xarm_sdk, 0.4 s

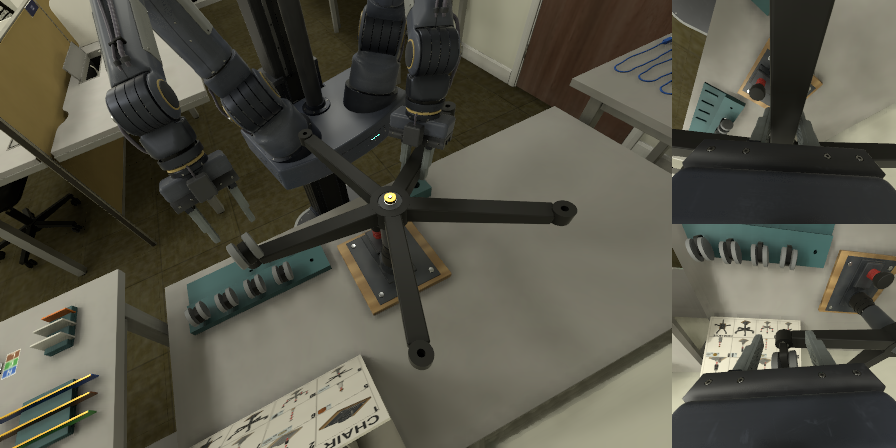R 341 -395 1015, 34 -2 -94, 3 100 -1, 60. L 422 -28 942, 10 -24 -97, 93 36 0, 32. Base. Camera 756 -364 1426, -56 22 -80, 57 80 -18
right.set_servo_cartesian([341.4, -395.2, 1015.2, -179.6, 19.8, 178.4])
right.set_gripper_position(467)
left.set_servo_cartesian([422.5, -27.6, 941.6, 179.7, 14.9, 111.2])
left.set_gripper_position(246)
base.move(0.0, 0.0, 0.0)

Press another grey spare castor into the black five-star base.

right.set_servo_cartesian([314.3, -383.8, 944.4, -179.9, 23.4, 167.6])
right.set_gripper_position(451)
left.set_servo_cartesian([422.7, -27.7, 942.4, 179.9, 15.2, 111.2])
left.set_gripper_position(0)
base.move(0.0, -0.1, 0.0)
